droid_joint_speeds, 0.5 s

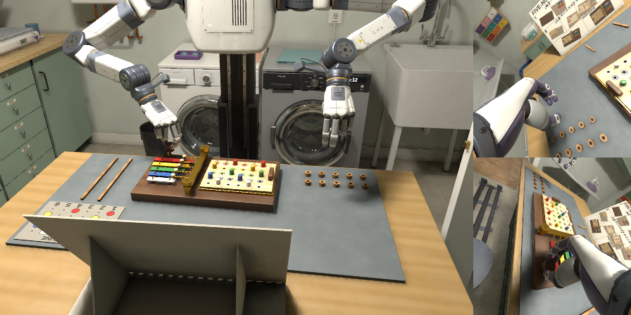R joints 5 61 -41 131 48 -49 -4, 339 -166 937, 0 1 -100, 54 84 0, 20, tips 15 29 124, 24 64 125, 6 65 125, -10 43 56, -22 42 51. L joints 87 78 -113 129 35 -53 71, 452 302 1023, 0 0 -100, -100 3 0, 24, tips 15 -28 124, 24 -67 126, 6 -66 126, -10 -40 66, -21 -39 60. Torso joints 841. Base. Camera 1418 181 1490, -87 -11 -48, -12 99 -2

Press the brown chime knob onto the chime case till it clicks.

[0.00, 0.01, 0.00, 0.00, 0.01, 0.01, -0.01, 0.95, 0.000, 0.000, 0.000, 0.000, 0.000, 0.000, 0.000, 0.000, 0.000, 0.000, 0.000, 0.000, 0.000, 0.000, 0.000, 0.00, 0.00, 0.00, 0.00, 0.00, 0.00, 0.00, 0.75, 0.000, 0.000, 0.000, 0.000, 0.000, 0.000, 0.000, 0.000, 0.000, 0.000, 0.000, 0.000, 0.000, 0.000, 0.000, 0.000, 0.000, 0.000, 0.000]
